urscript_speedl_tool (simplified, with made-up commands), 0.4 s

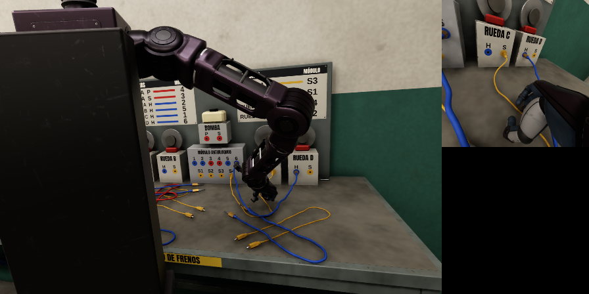R 114 400 843, -22 90 38, 85 -1 52, 14, tips 14 21 90, 14 58 91, 6 36 62, -8 34 56, -18 33 50. Base. Camera 423, -2 22 97, 100 7 0

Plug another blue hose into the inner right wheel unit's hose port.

speedl(in_tool([-0.011, -0.083, 0.000, 0.00, 0.00, 0.00]), a=5)
rq_move(212)
set_thumb([0.000, 0.000, 0.000])
set_index([0.000, 0.000, 0.000])
set_middle([0.000, 0.000, 0.000])
set_ring([0.000, 0.000, 0.000])
set_little([0.000, 0.000, 0.000])
set_base([0.000, 0.000, 0.000])
